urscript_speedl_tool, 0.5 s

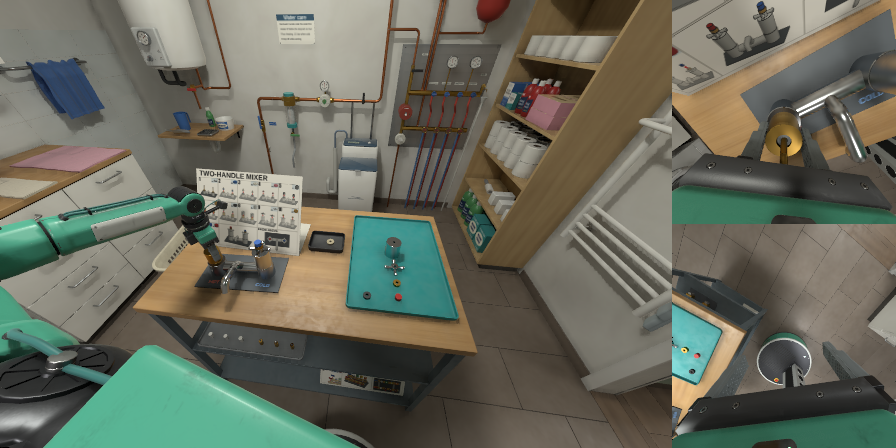R 522 337 114, 0 100 0, 57 0 -82, 110. L -414 561 511, 0 100 0, 73 0 -68, 46. Base. Camera 1479, 0 65 76, 100 0 0

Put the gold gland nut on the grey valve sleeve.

speedl(in_tool([0.000, 0.000, 0.000, 0.00, 0.00, 0.00]), a=5) # right
rq_move(0) # right
speedl(in_tool([-0.001, 0.001, 0.001, 0.00, 0.00, 1.66]), a=5) # left
rq_move(167) # left
set_base([0.000, 0.000, 0.000])
